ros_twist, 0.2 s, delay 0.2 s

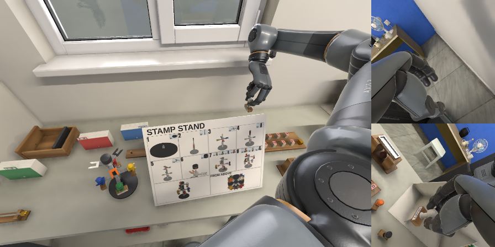R 417 -499 254, 8 26 -96, -96 28 0, 13, tips 16 32 124, 25 63 125, 6 61 124, -14 43 57. L 378 445 262, 0 0 -100, 91 -42 0, 42, tips 16 -18 123, 26 -76 124, 6 -76 124, -13 -40 67. Base. Camera 120 -40 620, 61 -35 -72, -49 -87 0

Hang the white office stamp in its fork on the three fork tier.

right_twist: {linear: {x: 0.079, y: 0.186, z: 0.050}, angular: {x: -0.14, y: 0.02, z: -0.16}}
right_gripper: {position: 0.000}
right_thumb: {thumb_x: 0.000, thumb_y: 0.000, thumb_z: 0.000}
right_index: {index_x: 0.000, index_y: 0.000, index_z: 0.000}
right_middle: {middle_x: 0.000, middle_y: 0.000, middle_z: 0.000}
right_ring: {ring_x: 0.000, ring_y: 0.000, ring_z: 0.000}
left_twist: {linear: {x: 0.000, y: 0.000, z: 0.000}, angular: {x: 0.00, y: 0.00, z: 0.00}}
left_gripper: {position: 0.042}
left_thumb: {thumb_x: 0.000, thumb_y: 0.000, thumb_z: 0.000}
left_index: {index_x: 0.000, index_y: 0.000, index_z: 0.000}
left_middle: {middle_x: 0.000, middle_y: 0.000, middle_z: 0.000}
left_ring: {ring_x: 0.000, ring_y: 0.000, ring_z: 0.000}
cmd_vel: {linear: {x: 0.000, y: 0.000}, angular: {z: 0.00}}
